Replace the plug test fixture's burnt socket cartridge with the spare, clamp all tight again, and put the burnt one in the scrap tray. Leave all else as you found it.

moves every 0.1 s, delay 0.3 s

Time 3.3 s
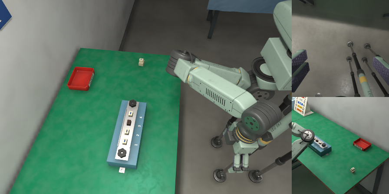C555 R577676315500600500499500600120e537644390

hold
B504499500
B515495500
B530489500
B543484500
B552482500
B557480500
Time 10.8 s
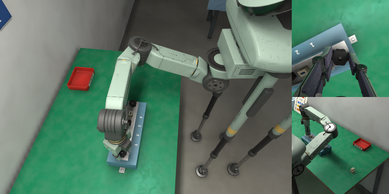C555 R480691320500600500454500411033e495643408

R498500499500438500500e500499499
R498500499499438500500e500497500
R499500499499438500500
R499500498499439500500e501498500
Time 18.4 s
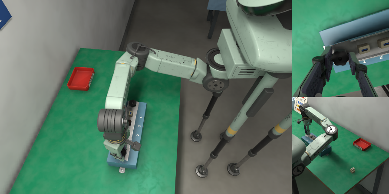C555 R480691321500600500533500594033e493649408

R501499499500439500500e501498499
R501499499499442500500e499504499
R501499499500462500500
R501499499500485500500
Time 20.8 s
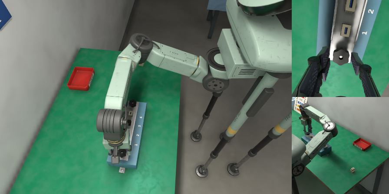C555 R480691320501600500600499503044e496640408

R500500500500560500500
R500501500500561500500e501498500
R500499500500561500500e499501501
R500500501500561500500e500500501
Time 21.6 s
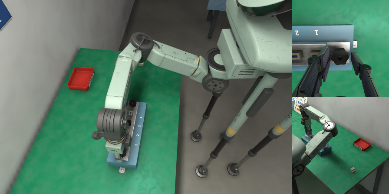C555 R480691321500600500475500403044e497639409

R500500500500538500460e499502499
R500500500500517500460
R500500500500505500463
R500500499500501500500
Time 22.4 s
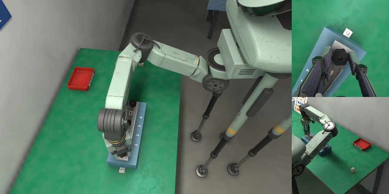C555 R480691320500600500408500460033e497639409

R500500499500475500500
R500500499500450500500
R499500499500438500500
R499500500500439500500
R499500500500439500500
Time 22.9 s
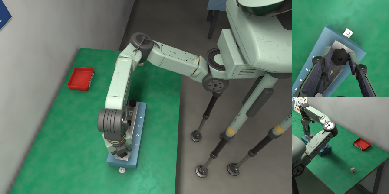C555 R480691320500600500413500450033e497640409

R499500500500437500500e495517498
R499499500500436500500
R499499500500438500500e499503499
R498499499500439500500e500497500
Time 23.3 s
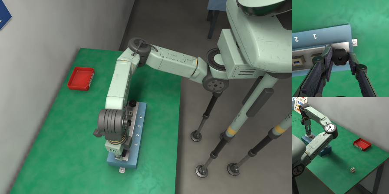C555 R480691320500600500482500402033e495645408

R498499499500438500500
R498499499499438500500e500499500
R498499499499438500500e501497501
R498499499499437500500
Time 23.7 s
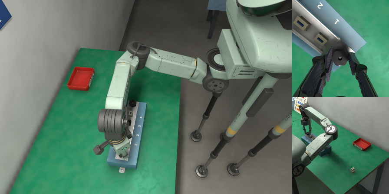C555 R480691321500600500566500425033e494648408

R498499499499439500500e500501500
R498499499499438500500e501498500
R499499499499437500500e500502499
R499499499500438500500e499502499
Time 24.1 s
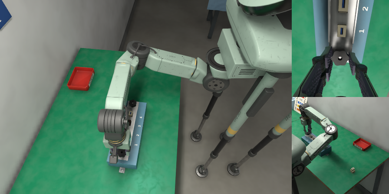C555 R480691321500600501600500492033e493649408

R499499498500437500500e500497499
R499499498500438500500e500500499
R499499498500438500500e499503498
R499499498500438499500e501498499
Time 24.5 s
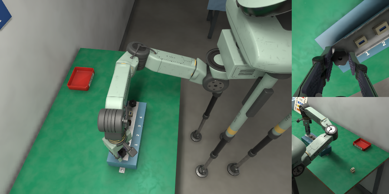C555 R480691321500600500569500572033e494649408

R499500498500438500500e500499499
R499500498500437500500e498506498
R499500498499440500500
R500500499499462500500
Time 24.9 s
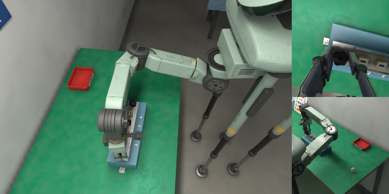C555 R480691321500600500478500598033e494649408

R500500499499484500500
hold
hold
R500500499500501500514
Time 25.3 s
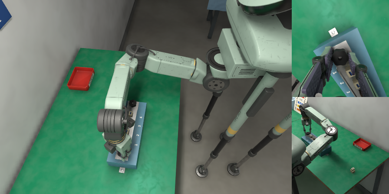C555 R480691321500600500417500556033e493651407

R500500499500506500511
R500500499500526500500
R500501500499547500500
R500501501500559500500
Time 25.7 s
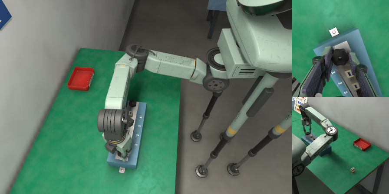C555 R480691320500600500416500555035e493651407

R500500501500559500500
R500500500500561500500
R500500500500561500500
R500500500500561500500
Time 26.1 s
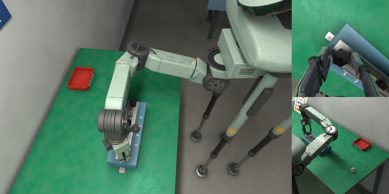C555 R480691320500600500449500586044e494648408

R500499500500560500500
R500499500500560500500
R500499500500561500500e503494501
R500500500500561500500e502498501
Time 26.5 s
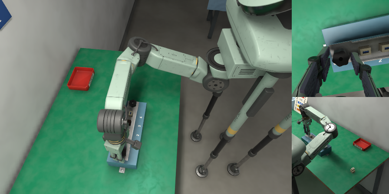C555 R480691320500600500543500590044e495643408

R500501500500561500500e500502501
R500500500500562500500e500501501
R500500500500561500500e501496501
R500500500500561500500e500500500
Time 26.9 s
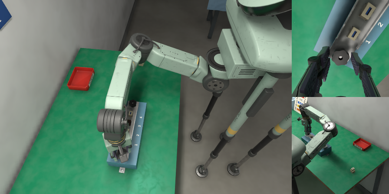C555 R480691320500600500593499536044e497640408

R500500500500560501500e500499500
R500501500500561500500e499504500
R500500500500561500500e500500500
R500500500500560500500e501497500
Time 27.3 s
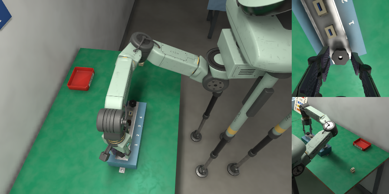C555 R480691320500600500582500442044e497639409

R500500500500560500500e500500500
R500500500500561500500e501499500
R500501500500561500500e499504499
R500499500500560500500e500500499
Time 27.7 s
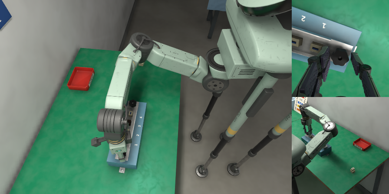C555 R480691320500600500519500402044e497639409

R501500500500557500460e502494500
R500500500500537500460
R500500500500517500460
R500500500500505500461
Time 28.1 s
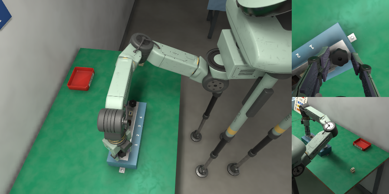C555 R480691320500600500428500430044e497640409

R500500500
hold
hold
hold
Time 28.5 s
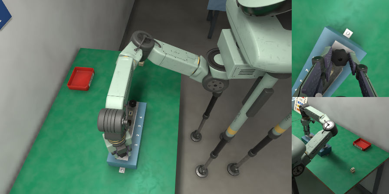C555 R480691320500600500409500459033e498637409

hold
R500500500500475500500
R500500500500451500500
R500500500500440500500
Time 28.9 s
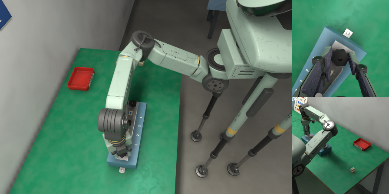C555 R480691320500600500409500459033e498637409

R499500500500438500500
R499500500500439500500
R499500500500439500500
R499500500500439500500e495516498
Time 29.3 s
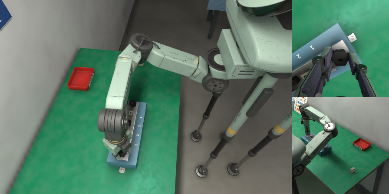C555 R480691320500600500444500417033e496641409

R499500500500439500500e495516497
R499500500500440500500e499503499
R498500499500439500500e501497500
R498500499500439500500
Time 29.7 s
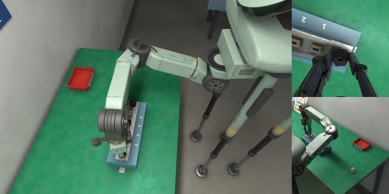C555 R480691321500600500529500404033e494647408

R498500499499438500500e500501500
R498499499499439500500e501497501
R499499499499439500500e499502500
R499499499499439500500e499501500
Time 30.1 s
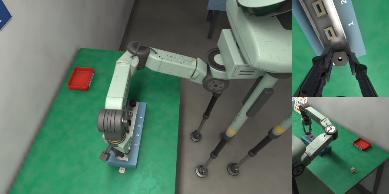C555 R480691321501600501587500451033e494649407

R499499499499439500500e501497500
R499499498499439500500e500500499
R499500498500438500500e499503499
R499500499499439500500e501497500
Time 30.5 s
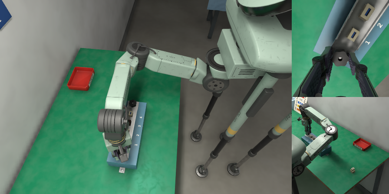C555 R480691321500600501589500546033e493649408

R499500499499439500500e500499500
R500500499500438500500e499504498
R500500499500440500500e500498500
R500500499500438500500e500498500
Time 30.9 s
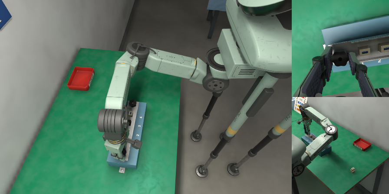C555 R480691321500600500522500598033e494649408

R500500499500442500500
R499500500500464499500
R499500500500485500500
hold
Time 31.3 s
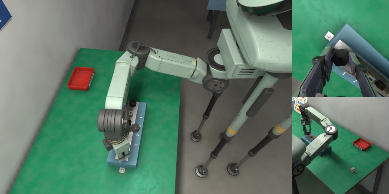C555 R480691320500600500438500578033e494648408

hold
R500500500500502500514
R500500500500508500511
R500499500500527500500
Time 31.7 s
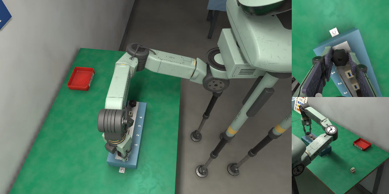C555 R480691320500600500416500554033e493650407

R501499499500548500500
R501499499500558500500
R500500500500561500500
R500500500500562500500
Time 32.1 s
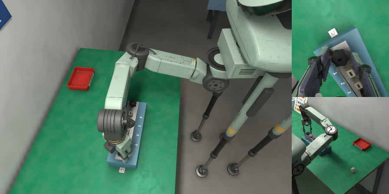C555 R480691320500600500426500567044e493649407

R500500501500561500500
R500499500500560500500
R500500501500560500500
R500500500500561500500e503496501
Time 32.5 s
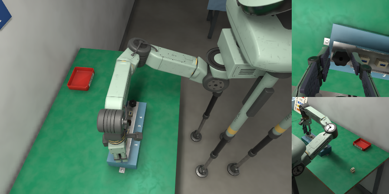C555 R480691320500600501502499600044e495644408

R500500501500561500500e502497501
R499500500500561500500e500502500
R499499500500561501500e500500500
R500501499500560500500e499501500
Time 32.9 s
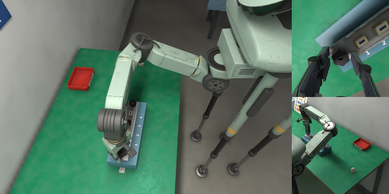C555 R480691320500600501578500563044e497639408

R500500500500562500500e499500500
R501500500500560500500e501498501
R501500500500560500500e500503500
R500499500500561500500e501499500
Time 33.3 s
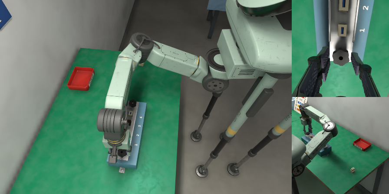C555 R480691320500600500598500480044e497639408

R500500500500561500500e500500500
R500500500500560500500e500499500
R500501500500561500500e500500500
R499500500500562500500e499502500
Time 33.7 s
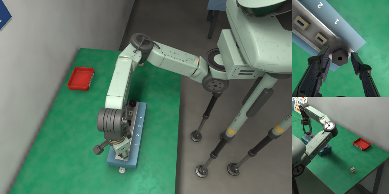C555 R480691320501600500548500412044e497639409

R500499500501561500500e500498499
R500500500500560500500e499502499
R500500500500557500460e500500500
R500501501500538500460e501499500
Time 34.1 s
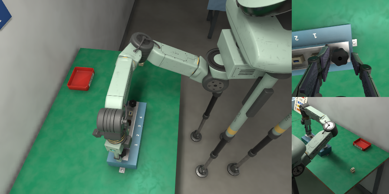C555 R480691320500600500473500404044e497639409

R500499500500518500460e501496500
R501500500500505500463
hold
hold
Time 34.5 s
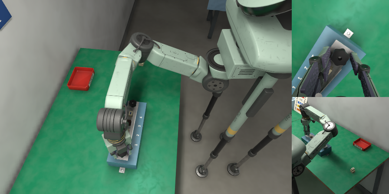C555 R480691321500600500410500457037e497639409

R500499500500475500500
R500499500500450500500
R500499500500440500500
R500499499500440500500
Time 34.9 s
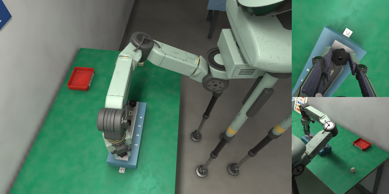C555 R480691321500600500408500461033e497639409

R500499499500438500500
R500499500500438500500e495517498
R499499500500438500500
R499499500500437500500e498506499
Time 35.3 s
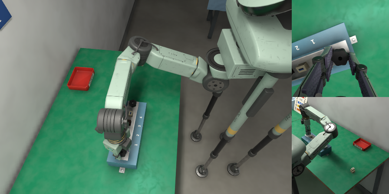C555 R480691321500600500452500412033e495644408

R499499500500439500500e501497501
R499499500500439500500e500501500
R499499500500438500500e501497500
R499499500500438500500e501496501
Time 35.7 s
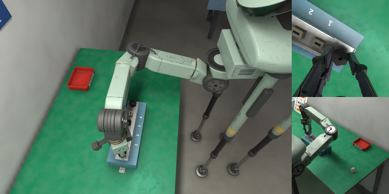C555 R480691321500600500548500412033e494649407

R499499500499438500500
R499499500500438500500e500500500
R499499499500439500500e501496500
R499498499500438500500
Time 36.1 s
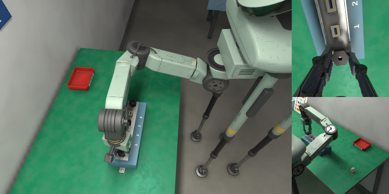C555 R480691321500600501598500481033e494648408

R499498499500438499500e500501499
R499498499500439499500e501497499
R499499499500438500500e500500499
R499499499500439500500e499502499
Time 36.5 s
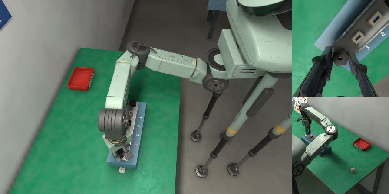C555 R480691321500600500577500564033e494649408

R499499500500438500500e501496500
R500499500500439500500e501499500
R500500499500438500500e499506499
R500500499500443500500
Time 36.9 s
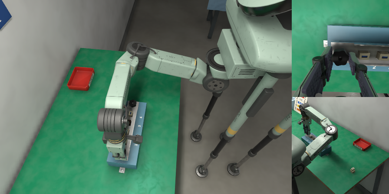C555 R480690321500600500499500600033e493649408

R500500500500463500500
R500500500499485500500
hold
R500500500500500500500
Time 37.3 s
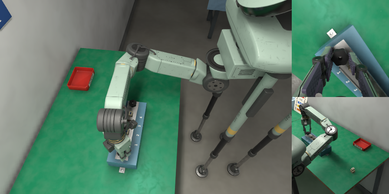C555 R480690321500600500424500565033e493650407

hold
R500498500
R500495500
R501494500
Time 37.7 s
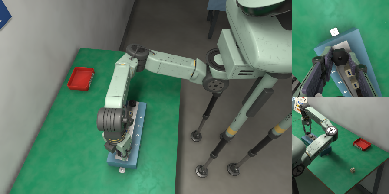C555 R480690321500600500416500554033e493651407

R501494499
R500494499
R500494499
hold
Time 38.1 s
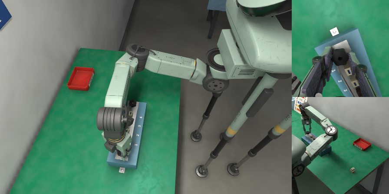C555 R480689321500600500416500554033e493650407

hold
hold
hold
R501493492500501500500
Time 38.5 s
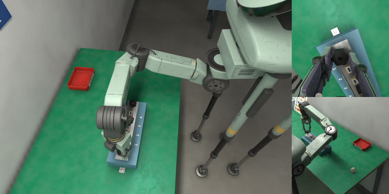C555 R480687320500600500416500554033e493649406

R503488481500502500500
R505490466500503500500
R506499455500504500500
R507510450500505501500
R507522454500505501500
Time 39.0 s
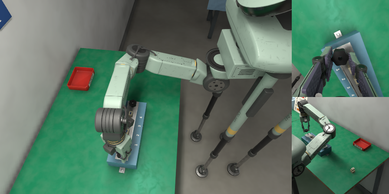C555 R481684315500600500417500555033e494648403

R505537470
R502548484499502500500
R500547495
R500539500
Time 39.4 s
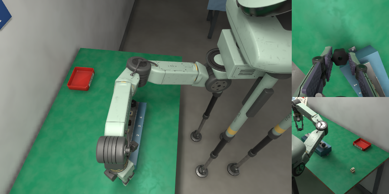C555 R484689296500600501420500561033e495648384

R500527501
R500518501
hold
R501504500500500500517
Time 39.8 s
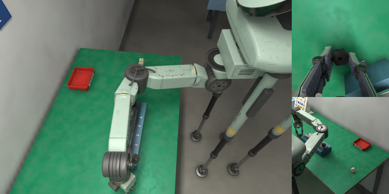C555 R484706294500600500421500562033e493657383

hold
R500502500
hold
hold
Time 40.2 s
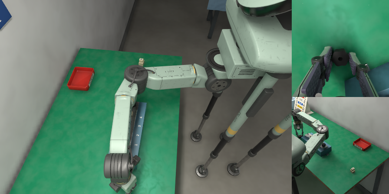C555 R484710294500600500421500562038e493659383

hold
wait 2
R500486500500504500500
R500471501500511500500
R500456501500528501500
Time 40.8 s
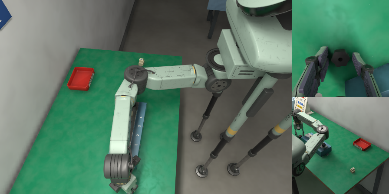C555 R484710294500600500421500562050e493659383

R501450502500544500500
R501451508500553500500
R501460515500554500510
R501473521500555500500
